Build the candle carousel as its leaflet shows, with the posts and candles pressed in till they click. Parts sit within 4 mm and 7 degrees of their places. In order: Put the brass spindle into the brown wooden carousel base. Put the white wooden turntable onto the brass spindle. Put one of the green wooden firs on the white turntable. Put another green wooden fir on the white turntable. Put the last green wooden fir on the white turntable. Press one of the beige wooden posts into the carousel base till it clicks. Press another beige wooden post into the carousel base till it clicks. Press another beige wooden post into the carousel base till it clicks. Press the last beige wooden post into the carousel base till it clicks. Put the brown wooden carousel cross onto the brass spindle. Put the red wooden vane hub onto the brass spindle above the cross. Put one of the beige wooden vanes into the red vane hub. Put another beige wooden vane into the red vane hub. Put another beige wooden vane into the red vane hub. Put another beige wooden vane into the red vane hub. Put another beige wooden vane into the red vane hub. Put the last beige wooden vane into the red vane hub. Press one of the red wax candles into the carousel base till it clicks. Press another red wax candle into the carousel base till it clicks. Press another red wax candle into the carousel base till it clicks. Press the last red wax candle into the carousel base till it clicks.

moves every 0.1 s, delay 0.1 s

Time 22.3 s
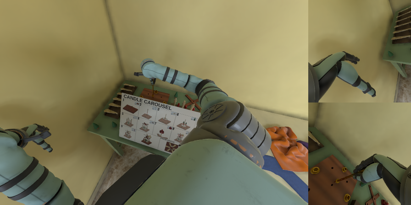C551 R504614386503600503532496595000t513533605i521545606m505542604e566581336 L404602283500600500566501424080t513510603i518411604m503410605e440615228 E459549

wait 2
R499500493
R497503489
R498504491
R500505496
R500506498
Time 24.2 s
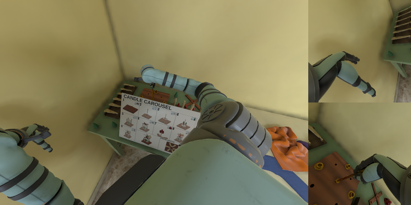C551 R504622384503600501532498595000t513533605i521545606m505542604e566585335 L404602283500600500566501424080t513510603i518411604m503410605e440615229 E459549

R501502501499500500500
hold
hold
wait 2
Rt500502499i499499499m500501500
Rt500497500i500503500m501506501
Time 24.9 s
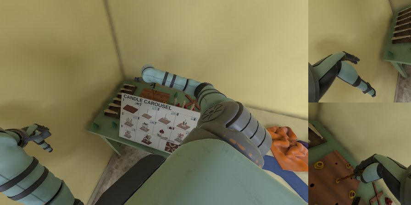C551 R504623385503600499532500595000t513534604i521545606m505542604e565585335 L404602283500600500566501424080t513510603i518411604m503410605e440615229 E459549

Rt500491500i500508500m501512501
Rt500490500i500510500m501513501
Ri499508500m500510501
Ri499504500m500504500
Rm500501500
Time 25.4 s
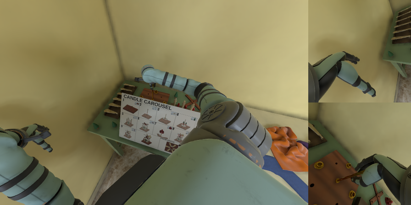C551 R504623385503600499532500595019t513524604i520555605m505556605e565585335 L404602283500600500566501424080t513510603i518411604m503410605e440615228 E459549

hold
R500494499
R500487499
R500478499
R500471498
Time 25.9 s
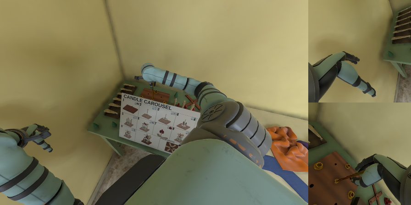C551 R504620385503600499532500595020t513523604i520556605m506556605e565584335 L404602283500600500566501424080t513510603i518411604m503410605e440615228 E459549

R500467498
R499465499
R499468499
R500473498
R500481498
